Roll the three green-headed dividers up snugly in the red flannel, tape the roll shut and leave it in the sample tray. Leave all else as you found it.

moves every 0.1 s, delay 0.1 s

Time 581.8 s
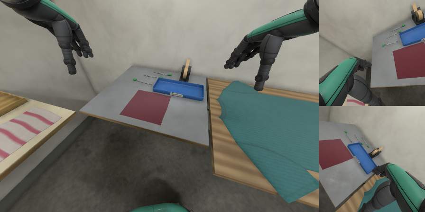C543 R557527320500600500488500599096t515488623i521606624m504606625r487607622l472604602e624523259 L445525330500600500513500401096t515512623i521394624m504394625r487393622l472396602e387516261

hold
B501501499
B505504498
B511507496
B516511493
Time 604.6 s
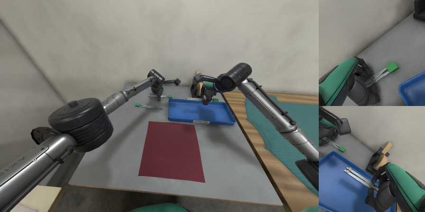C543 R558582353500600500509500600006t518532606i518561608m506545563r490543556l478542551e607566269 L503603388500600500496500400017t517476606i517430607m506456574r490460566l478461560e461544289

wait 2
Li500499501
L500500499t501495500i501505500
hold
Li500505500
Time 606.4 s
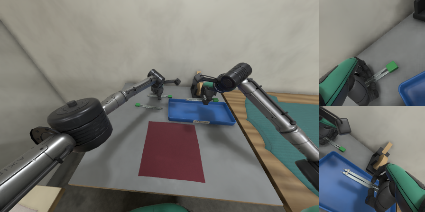C543 R558581353500600500509500600006t517532607i519560608m506545563r490543556l478542551e607566269 L503603388500600500496500400005t518468606i519439608m506456569r490460561l479461555e460544289

hold
Lm500500497r500499497l500500498
hold
Lm500500497l500499498
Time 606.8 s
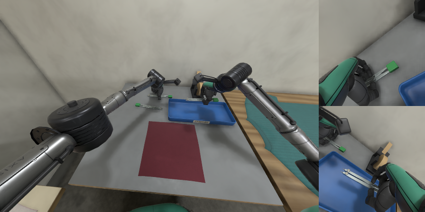C543 R558581353500600500509500600006t517532607i519560608m506545563r490543556l478542551e607566269 L502603388500600500496500400005t518468606i519439608m506456567r491460559l479461554e460544289

hold
Lm500499498r499499499l500499499
L500498500
L500493500
L500484500r500498499l500499499
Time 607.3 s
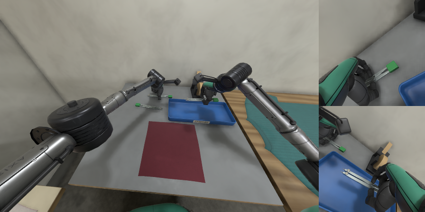C543 R558582353500600500509500600006t517532607i519560608m506545563r490543556l478542551e607566269 L502603388500600500496500400006t518468606i519439608m506455563r490459557l479460552e460544289

L500476499
L498472496e482486505
L494472489e469487506
L488476482e458491504
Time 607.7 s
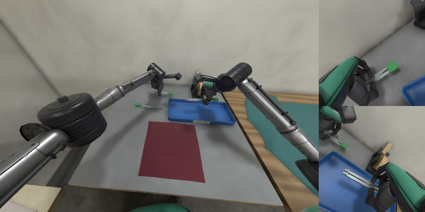C543 R558581353500600500509500600006t517532607i519560608m506545563r490543556l478542551e607566269 L502594387500600500496500400006t518468606i519439608m506455563r490457556l478459551e455541291

L485478475
L486483477
L492490487
hold
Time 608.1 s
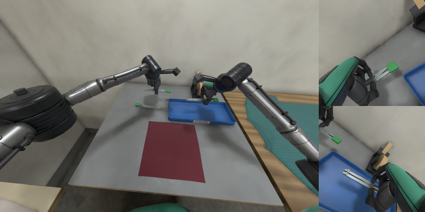C543 R558581353500600500509500600006t517532607i519560608m506545563r490543556l478542551e607566269 L497585379500600501496501400006t518468606i519439608m506455563r490457556l478459551e438538291

hold
hold
B497500496
B485500485
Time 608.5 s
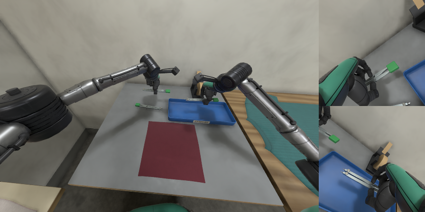C543 R558582353500600500509500600006t517532607i519560608m506545563r490543556l478542551e607566269 L497585378500600500496500400006t518468606i519439608m506455563r490457556l478459551e437538291

B469499468
B455499454
B449500447
L501497496 B449501448
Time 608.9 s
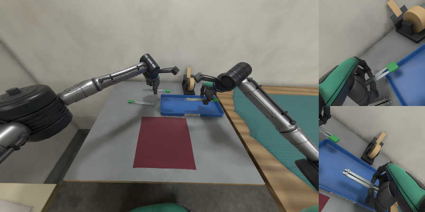C543 R558582353500600499509501600006t517532607i519560608m506545563r490543556l478542551e608566268 L497585377500600499496499400006t518468606i519439608m506455563r490457556l478459551e437537290

B458500456
B474500471
hold
hold
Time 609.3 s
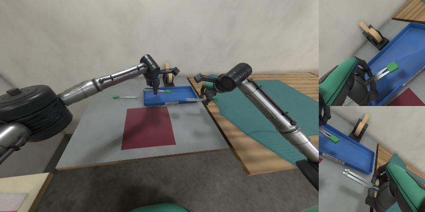C543 R558581354499600501509499600006t517532607i519560608m506545563r490543556l478542551e607566270 L497584378500600501496501400006t518468606i519439608m506455563r490457556l478459551e436538293

hold
hold
hold
hold
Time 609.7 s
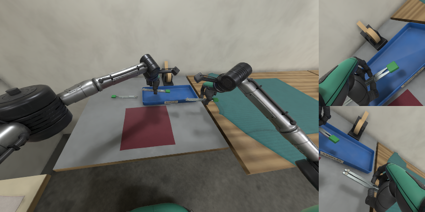C543 R558582353500600500509500600006t517532607i519560608m506545563r490543556l478542551e607566268 L497585377500600500496500400006t518468606i519439608m506455563r490457556l478459551e437538291

hold
Rt501504498i501492495
hold
hold
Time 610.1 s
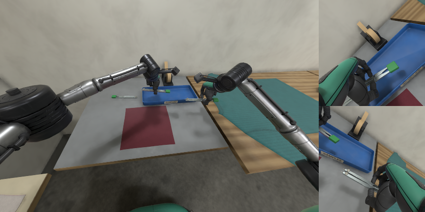C543 R558582353500600500509500600006t517532607i519560608m506545563r490543556l478542551e607566268 L497585377500600500496500400006t518468606i519439608m506455563r490457556l478459551e437538291

R495499491500497500500 L497501481500498500500
R489499484500494500500 L493503463500497500500
R486498479500492500500 L490505454500496500500
R486498479500492500500 L491503453500495500500
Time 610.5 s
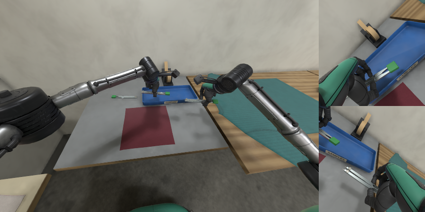C543 R556582350500600500505500600006t518531607i518560608m506545563r490543556l478542551e608566267 L496586370500600500498500400006t518468606i519439608m506455563r490457556l478459551e430539290

R487499479500493500500 L492504453499495500500e472502490
R487499480500493500500 L493505454499496500500e475501490
R487499480499493500500 L492504454499496500500e478502490
R487499482499493500500 L491504454499495500500e480504490
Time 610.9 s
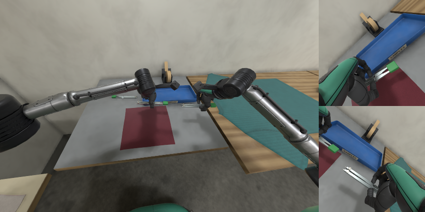C543 R550581341500600500493500600006t518531607i518560608m506545563r490543556l478542551e611566264 L492588349500600501505501400006t518468606i519439608m506455563r490457556l478459551e415541284

R492499488 L491504454499495500500e482504490
R497499495500498500500 L492505457499496501500e485504491
Rt499505497 L495503472
L498501489499499500500
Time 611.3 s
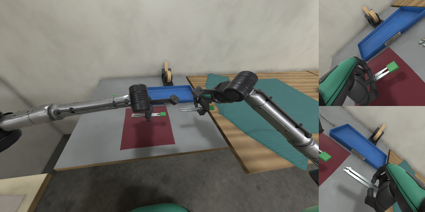C543 R547581337500600500488500599006t519531607i518560608m506545563r490543556l478542551e611566263 L489590333500600501511501401006t518468606i519439608m506455563r490457556l478459551e410542281

hold
L500499500499500500500
R500500500 L500499500
L500502500
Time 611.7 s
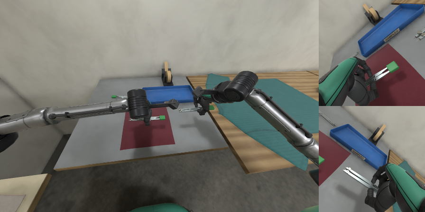C543 R547581337500600500488500599006t518531607i518560608m506545563r490543556l478542551e611566263 L488590330500600500511500401006t518468606i519439608m506455563r490457556l478459551e409543281

L499515501
L498528503
L498530503
L498522502
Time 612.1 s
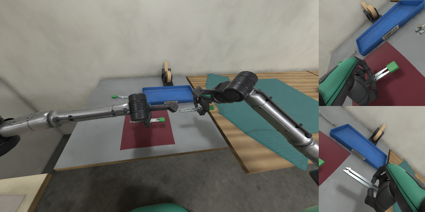C543 R547581337500600500488500599006t518531607i518560608m506545563r490543556l478542551e611566263 L488596331500600500511500401006t518468606i519439608m506455563r490457556l478459551e409545280

L499511500
hold
hold
L500500500
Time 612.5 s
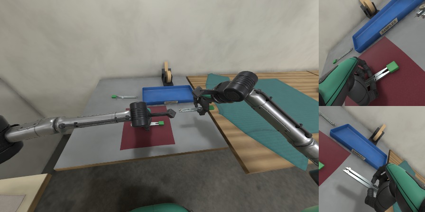C543 R547581337500600500488500599006t518531607i518560608m506545563r490543556l478542551e611566263 L488602331500600500511500401006t518468606i519439608m506455563r490457556l478459551e409548279

hold
L500502500e500497501
L500503499
L500503499
L500504500
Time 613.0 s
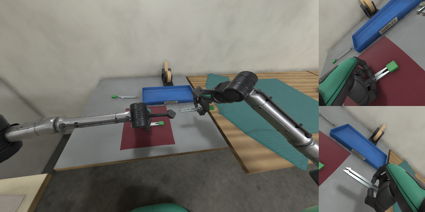C543 R547581337500600500488500599006t518531607i518560608m506545563r490543556l478542551e611566263 L488603331500600500512500401006t518468606i519439608m506455563r490457556l478459551e409548280

L500499500
hold
hold
L500500500
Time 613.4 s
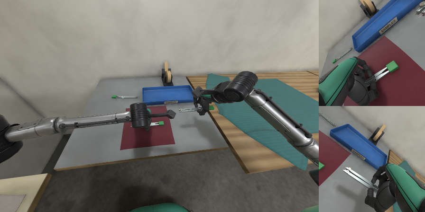C543 R547581337500600500488500599006t518531607i518560608m506545563r490543556l478542551e611566263 L488603331500600500511500401006t519468606i519439608m506455563r490457556l478459551e409548280

hold
hold
Lt500494497i501507497
Lt500498499i500502499
Lt500501500i500499500
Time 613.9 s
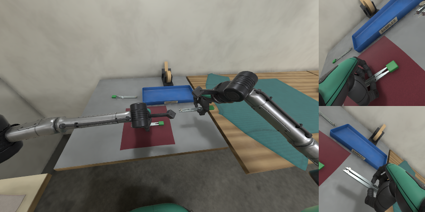C543 R547581337500600500488500599006t518531607i518560608m506545563r490543556l478542551e611566263 L488603331500600500511500401006t519468606i519439608m506455563r490457556l478459551e409548280

Lt500502500
Lt500503501i500498500
Lt500503501i500498500
Lt500503500i500496500
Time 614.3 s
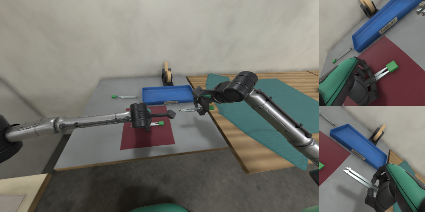C543 R547581337500600500488500599006t518531607i518560608m506545563r490543556l478542551e611566263 L488603331500600500511500401008t518470606i519438608m506455563r490457556l478459551e409548280

Li499497500m500501504r500501502l500501501
Lt499501500m500500506r500502506l501502505
Lt499500500i499499500m500500506r500501505l500501504
Lm500500506r500501503l501501506
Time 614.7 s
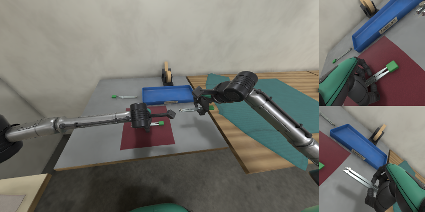C543 R547581337500600500488500599006t518531607i518560608m506545563r490543556l478542551e611566263 L488603331500600500511500401013t518473607i518434608m506456568r490459560l478460554e409548280

Lm500501505r500500502
Rt498505496 Lr500500502l501500504
Lm500500502r500500502l500500502
Lr500500502
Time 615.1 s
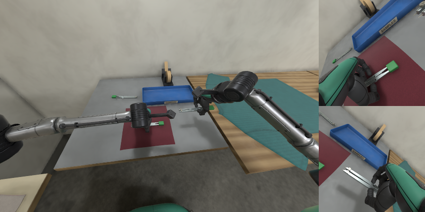C543 R547581337500600500488500599006t518531607i518560608m506545563r490543556l478542551e611566263 L488603331500600500511500401013t518473607i518433608m506457573r490459563l479461558e409548280

L500497500t499503500i499498500r500500502
L500485500t499504500i499497500
L499472500r500501501
L496468505t500501500r500501501
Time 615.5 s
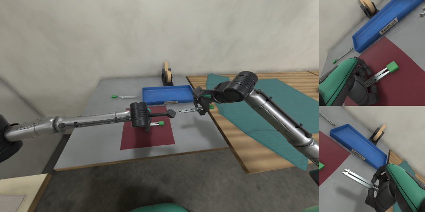C543 R547581337500600500488500599006t517532606i518561608m506545563r490543556l478542551e611566263 L488601331500600500511500401016t517475607i517432608m506456574r490459565l479461560e409547280

L491473512500501500500
L481483523500502500500e490487497
L473491533500503500500
L469495538500503500500
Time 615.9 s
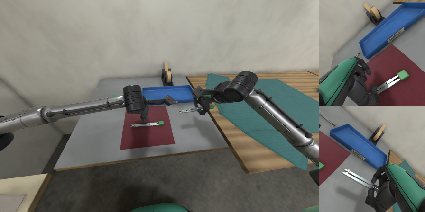C543 R547581337500600500488500599006t517532606i518561608m506545563r490543556l478542551e611566263 L482589338500600500510500400018t517476607i517430608m506456574r490460566l479461560e405541279

R496500500 L468496539500503500500
R479503500497500500500 L468497539501503500500
R459506499494500499500 L469497540501504500500e497495498
R447507499493500499500 L468498540501504500500e499494500
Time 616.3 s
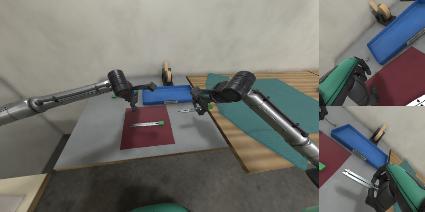C543 R542582337500600497488503599006t517532606i518561608m506545563r490543556l478542551e604569269 L469588354500600500505500400018t517476607i517430608m506456574r490460566l479461560e403540277

R445507500493500499500 L467497540501503500500
R446508499493500499500 L468498539501503500500
R446507499493500499500 L469496540501503500500
R447508499493500499500 L469497539501503500500
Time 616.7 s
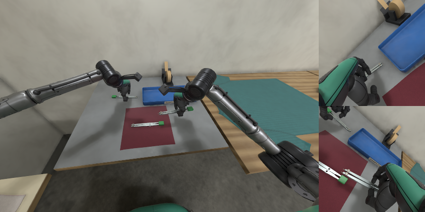C543 R522585336502599487488513598006t517532606i518561608m506545563r490543556l478542551e590573280 L457587369500600500500500400018t517476607i517430608m506456574r490460566l479461560e404539278

R447508499493500500500 L471498537501503500500
R446508499494500500500 L482499523
R449507499494500500500 L494499508
R468504499 L500499500
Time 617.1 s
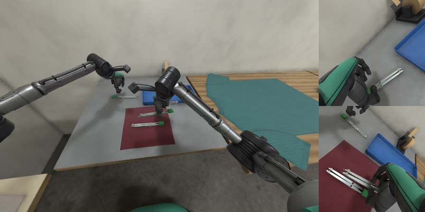C543 R497589336503597476488524596006t517532606i518561608m506545563r490543556l478542551e565573290 L446586383500600500496500400018t517476607i517430608m506456574r490460566l479461560e409538282

R489501499499500500500
hold
hold
hold
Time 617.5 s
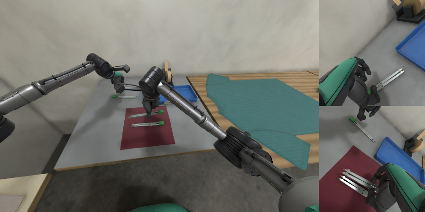C543 R491590335504596474489526596006t517532606i518561608m506545563r490543556l478542551e562573291 L446586383500600501496501400018t517476607i517430608m506456574r490460566l479461560e409539282

hold
R500512501500502503500t500505497 L500512500500499500500
R500524502500504506500 L501524501500498500500
R501526502499504505500 L501530501500497500500e505509501
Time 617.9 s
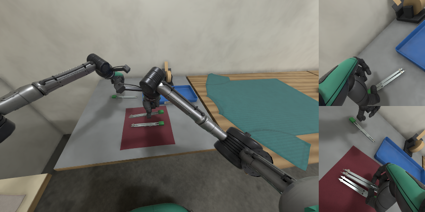C543 R491591336502597474489526596006t517532606i518561608m506545563r490543556l478542551e563574290 L446588383500600501497501400018t517476607i517430608m506456574r490460566l479461560e410539282

R500519501500502504500 L500527501500497500500e505507501
R499513500500501502500 L500522500500497500500
R500510499 L501517499
R500505500 L500511500
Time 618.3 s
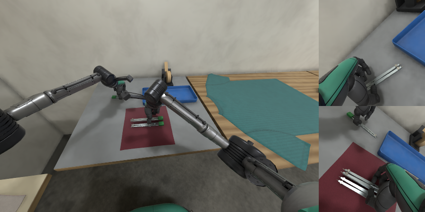C543 R491601336495596473491526596006t517532606i518561608m506545563r490543556l478542551e565578286 L446599384500600500501500400018t517476607i517430608m506456574r490460566l479461560e412543282

L500509500
L500505500
hold
Li500499500
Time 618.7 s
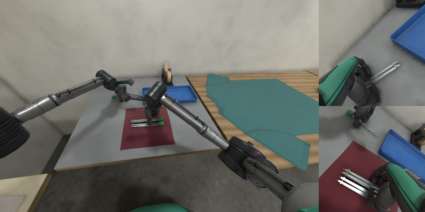C543 R491602336495596473491526596006t517532606i518561608m506545563r490543556l478542551e565579285 L446603384500600500501500400018t517476607i517431607m506456574r490460566l479461560e413545282

hold
Rt501503499i501494497
Rt500501499i500498499 Li500499501
Rt500499500i500501500
